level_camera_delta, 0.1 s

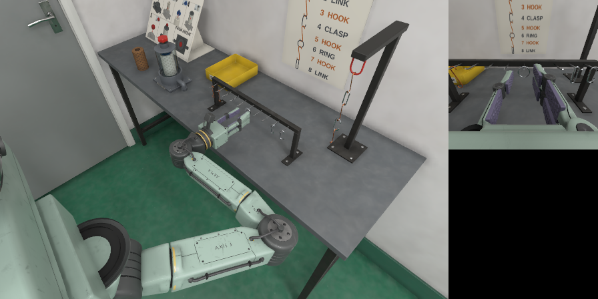R 20 611 691, 75 0 66, 66 0 -75, 37. Base. Camera 738, -4 75 66, 100 5 0

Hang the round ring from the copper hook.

R509500508500500500500 B500500500
